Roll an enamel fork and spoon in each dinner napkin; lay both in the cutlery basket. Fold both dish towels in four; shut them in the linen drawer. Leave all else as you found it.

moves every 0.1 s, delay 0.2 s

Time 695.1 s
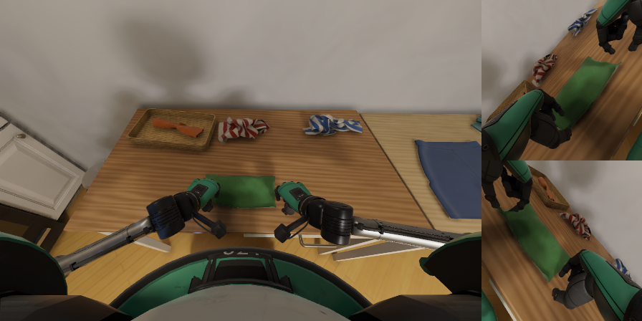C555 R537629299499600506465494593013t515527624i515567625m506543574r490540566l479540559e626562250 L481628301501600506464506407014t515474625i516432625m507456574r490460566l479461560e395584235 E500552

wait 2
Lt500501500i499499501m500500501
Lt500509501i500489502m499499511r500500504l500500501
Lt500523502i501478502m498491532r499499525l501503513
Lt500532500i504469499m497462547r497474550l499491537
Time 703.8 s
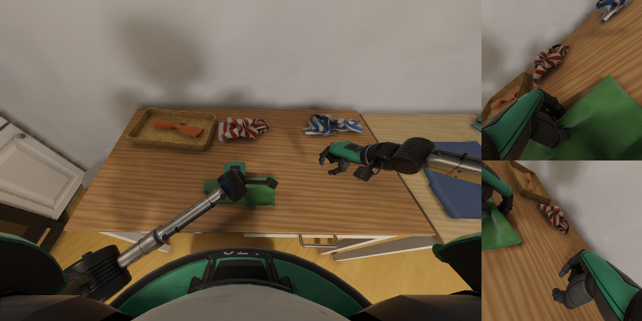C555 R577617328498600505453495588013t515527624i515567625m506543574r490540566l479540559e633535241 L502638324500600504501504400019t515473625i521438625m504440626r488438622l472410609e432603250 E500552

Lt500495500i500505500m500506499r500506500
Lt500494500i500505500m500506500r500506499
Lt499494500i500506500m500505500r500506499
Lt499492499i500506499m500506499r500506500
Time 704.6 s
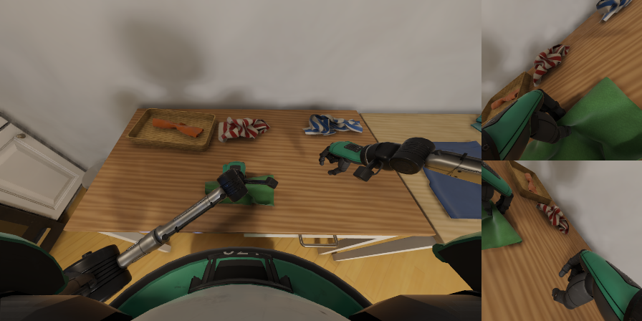C555 R577617328498600505453495588013t515527624i515567625m506543574r490540566l479540559e633535241 L502638324500600504501504400007t515470626i521447626m504449627r488450622l472410609e432603250 E500552

Lt502471490m501507496l500501500
hold
Lt501476491i498511495r501504498
Lt500482494i498509496m500505497l500501500
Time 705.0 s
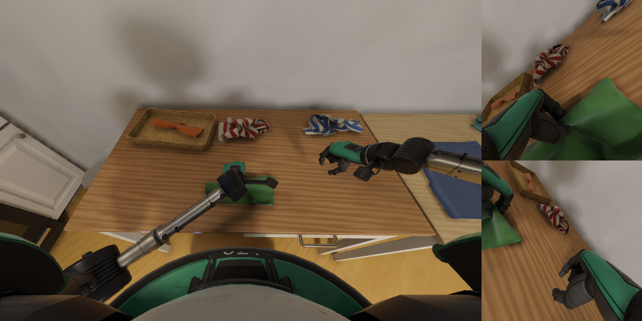C555 R577617328498600505453495588013t515527624i515567625m506543574r490540566l479540559e633535241 L502638324500600504501504400005t516469626i522447626m504449626r487451623l472411609e432603250 E500552

Lt499486496i498506498m500504498r501503499
hold
Ll500501500
Lm500504498
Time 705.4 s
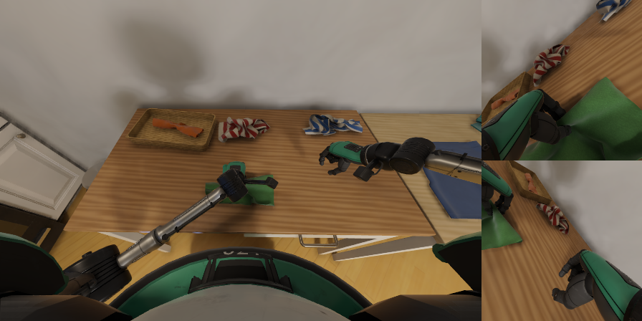C555 R576617328498600505453495588013t515527624i515567625m506543574r490540566l479540559e633535241 L502638324500600504501504400006t516469626i521447626m504449626r487451622l472412609e432603250 E500552

hold
Lt500485496l500501500
Lt500484496i500508497
Lt500483495m500505498
Ll500501500
Lt500486496i499506498m500504498
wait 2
L500499500t500485496i499507498
L500497500t500484496
L500495500t500483495i499508497l500501500
L500494500t500483495i499509497m501505498r500502499
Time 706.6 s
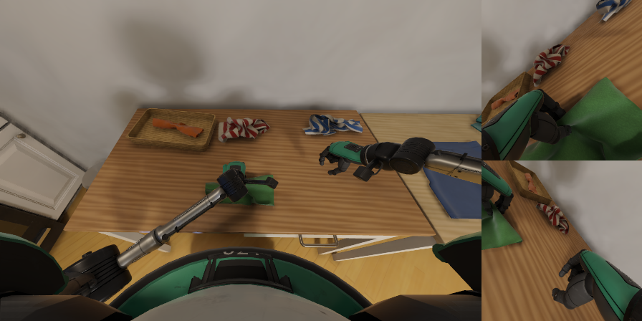C555 R577617328498600505453495588013t515527624i515567625m506543574r490540566l479540559e633535241 L502638324500600504501504400006t516469626i521447626m504449626r488452623l472415609e432603250 E500552

L500493500t500482494m501506497
L500493500t500484495i500509497
L500494500t500483495l500501500
L500493500t500482495i500510496
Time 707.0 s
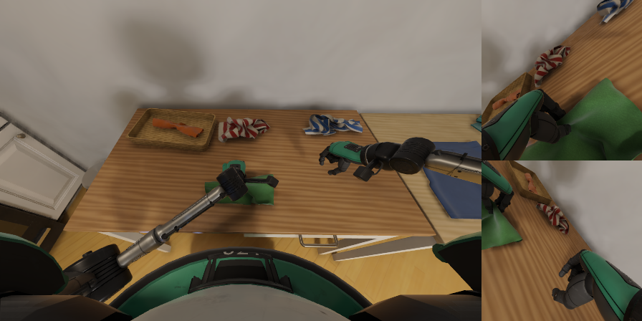C555 R576617328498600505453495588013t515527624i515567625m506543574r490540566l479540559e633535241 L502636324500600504501504400004t517467625i520447627m504449627r488453622l472416609e432603250 E500552

L500490500501500500500t500481494i499511496r500502499e498498504
L500488500503500500500t500479493m500507496
L500487500503500500500t500477492i498511496m500508496l500501500
L500486500503500500500t501476492r501502499
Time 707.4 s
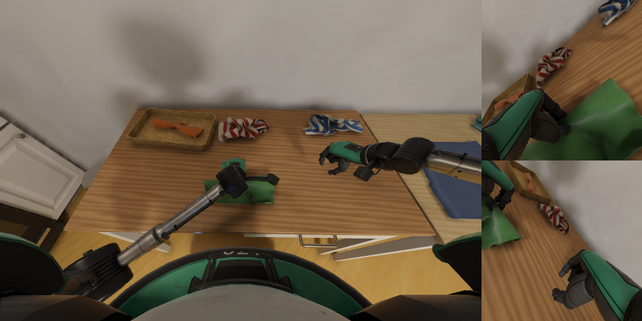C555 R577617328498600505453495588013t515527624i515567625m506543574r490540566l479540559e633535241 L502633324501600504501504400004t517468626i522449626m504449627r487453622l472417609e432603251 E500552

L499485501504500500500t501475491i499512495
L499486501504500501500t501474491l500501500
L500487500504500500500t500473490i499514494m502507496
L500488500503500500500t500474491i498512495
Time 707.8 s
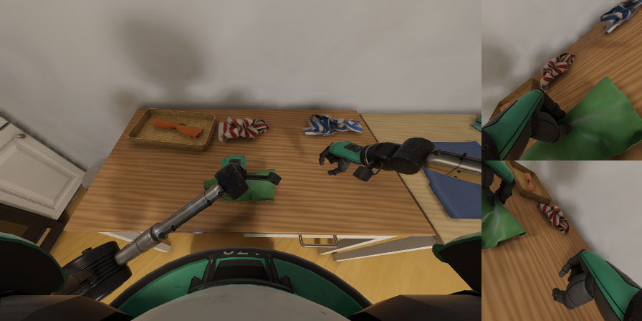C555 R577617328498600505453495588013t515527624i515567625m506543574r490540566l479540559e633535241 L502627324501600509501509400003t517467626i521448626m503450626r488454621l472418609e431603252 E500552

L500492500502500500500t499475491i499510496m501506497
Lt498481494i500507497m500504498
Lt498486496i500507498m500503499r500499500
Lt498485496m500504499
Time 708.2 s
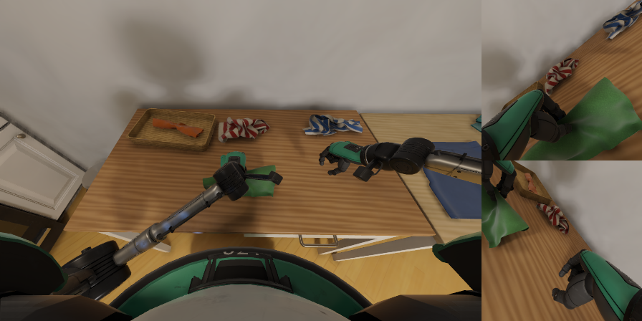C555 R577617328498600505453495588013t515527624i515567625m506543574r490540566l479540559e633535241 L502623325500599514501514401001t518466626i521449626m504452625r488454621l472419609e431602252 E500552

Lt498484495i499508497m500505498r500501500
Lt498483495i499509497r500501499
Lt498485495i499508497
Lt498486496m501504498r500501500
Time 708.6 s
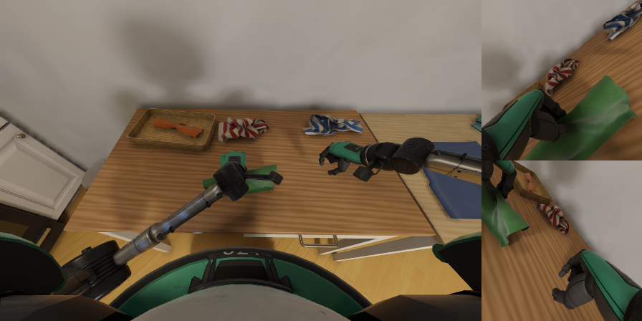C555 R577617328498600505453495588013t515527624i515567625m506543574r490540566l479540559e633535241 L502623325500599514501514401001t518466626i522448626m503451626r488453622l472419609e431602252 E500552

Lt498487496i499507498r500500501
hold
Lt498485496r500501499
hold
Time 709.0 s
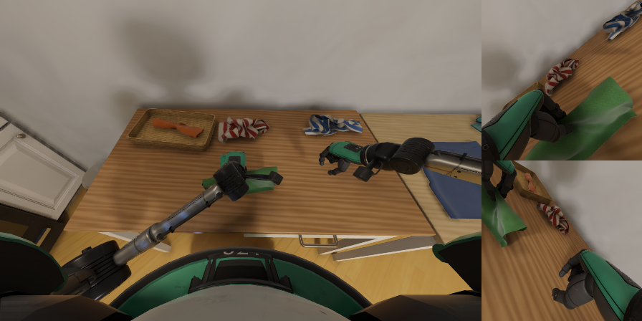C555 R577617328498600505453495588013t515527624i515567625m506543574r490540566l479540559e633535241 L502623325500599514501514401002t518467626i521450625m503451626r487453622l472419609e431602252 E500552

hold
hold
hold
hold
